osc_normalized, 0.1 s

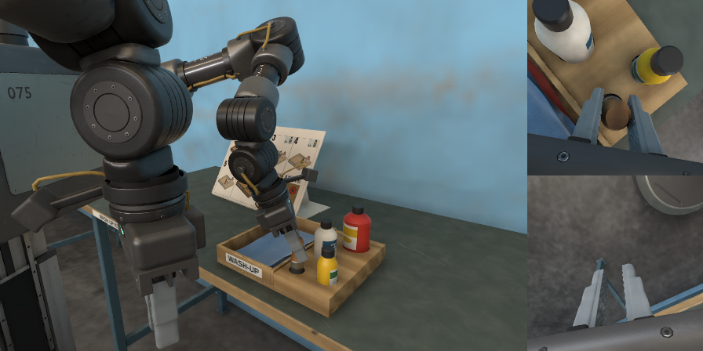R 419 -199 177, 0 0 -100, -71 71 0, 18. L 509 144 82, 41 10 -91, 23 -97 0, 25. Base. Camera 584 -431 401, -24 93 -27, 97 25 -2

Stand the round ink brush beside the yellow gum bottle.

[0.000, 0.000, 0.000, 0.000, 0.000, 0.000, 0.68, 0.002, 0.000, -0.023, 0.000, 0.000, 0.000, 0.63, 0.000, 0.000, 0.000]
